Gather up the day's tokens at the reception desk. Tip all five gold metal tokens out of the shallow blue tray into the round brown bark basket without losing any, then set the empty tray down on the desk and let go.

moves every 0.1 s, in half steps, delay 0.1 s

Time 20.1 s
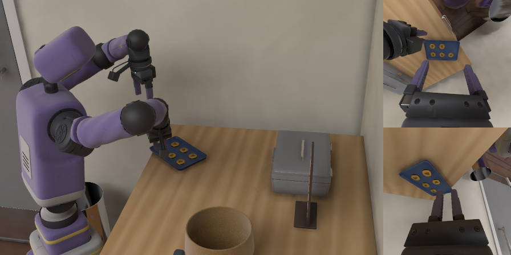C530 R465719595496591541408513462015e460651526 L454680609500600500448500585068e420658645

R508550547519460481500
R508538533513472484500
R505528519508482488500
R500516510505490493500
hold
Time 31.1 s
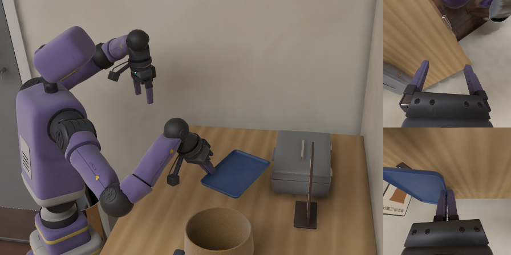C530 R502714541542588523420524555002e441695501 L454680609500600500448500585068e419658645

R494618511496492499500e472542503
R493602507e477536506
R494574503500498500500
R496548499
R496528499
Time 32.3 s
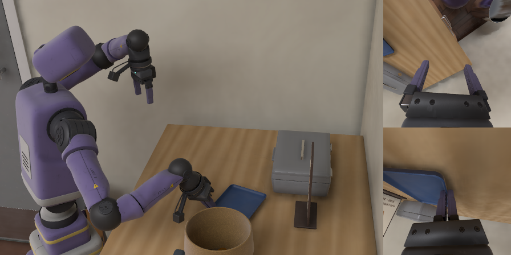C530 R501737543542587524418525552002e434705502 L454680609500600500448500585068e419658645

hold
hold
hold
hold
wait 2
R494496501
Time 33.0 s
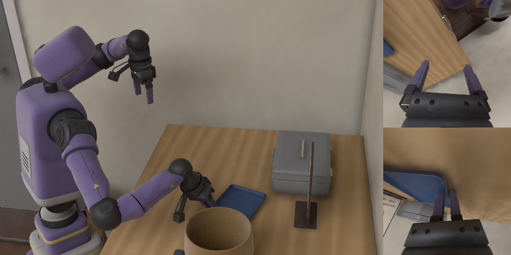C530 R501737543542588524418525552010e434704501 L454680609500600500448500585068e419658645

R494490503
R490474504500500500540
R486454502500500500540
R484434501500500500540
R481418495500500500540
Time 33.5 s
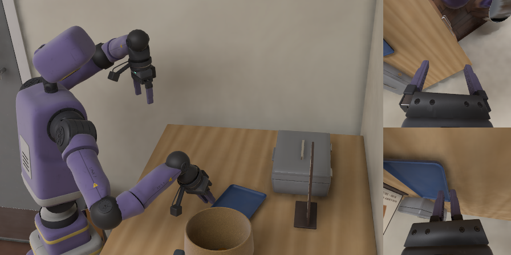C530 R499728543542588523418525552011e435702501 L454680609500600500448500585068e419658645

R480414491500500500540
R482416487500500500540
R484428487500500500540
R488446488500500500527
R493468493
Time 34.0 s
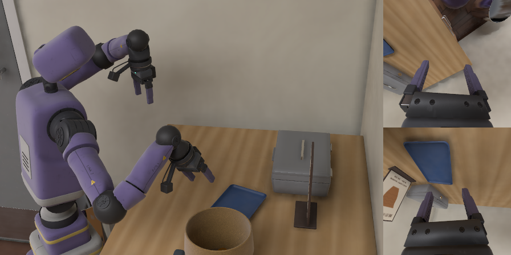C530 R495708540542588523419525552068e438697500 L454680609500600500448500585068e419658645

R496486499
hold
R496498499
hold
R496498501
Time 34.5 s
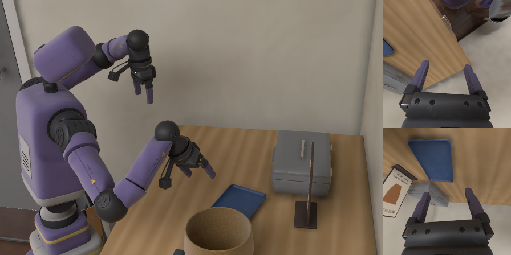C530 R495707539542588523419525552068e438697500 L454680609500600500448500585068e419658645

hold
hold
hold
hold
hold
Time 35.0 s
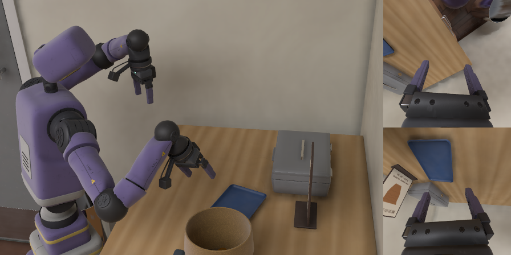C530 R495707539542588523419525552068e438697500 L454680609500600500448500585068e419658645

hold
hold
hold
hold
hold
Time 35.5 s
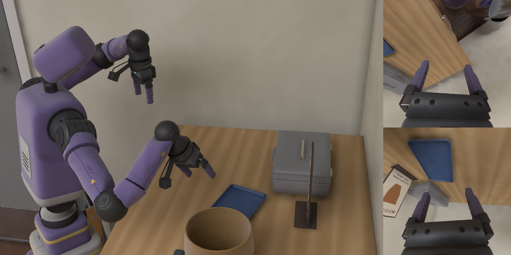C530 R495707539542588523419525552068e438697500 L454680609500600500448500585068e419658645

done
